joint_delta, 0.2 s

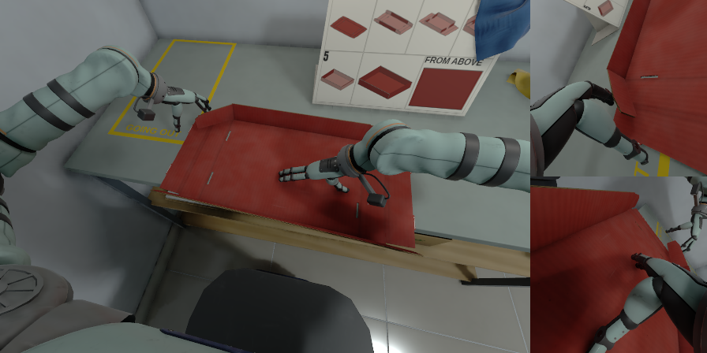R joints 80 56 -77 118 94 -51 3, 421 -38 775, 1 -1 -100, 4 100 -1, 81, tips 13 -32 88, 22 122 80, 1 127 88. L joints 44 75 -27 105 103 -72 13, 539 310 824, -5 4 -100, -77 64 6, 81, tips 13 10 103, 17 -88 105, 3 -90 105. Torso joints 147. Base. Head 12 48. Camera 196 17 1237, 44 14 -89, 20 -98 -5

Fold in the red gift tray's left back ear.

R492494494490497502493499t500501501i500501500m502488511 L483511512525521507477500t500500500i501498499m500500500 T499 E499500
